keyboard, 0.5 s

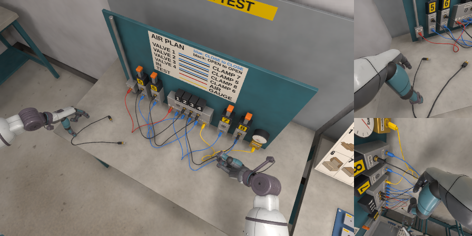R 150 973 327, -76 3 65, 2 100 -1, 8, tips 24 38 133, 26 78 135, 9 54 93. L -559 1086 544, 29 95 -12, -41 1 -91, 68, tips 22 2 153, 21 -118 155, 9 -55 93. Base. Camera 1949, -3 88 47, 100 3 0

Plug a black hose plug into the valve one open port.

R> x1 L> d62 r4 w51 e10 x27 thumb 0 -16 -9 index 1 17 -11
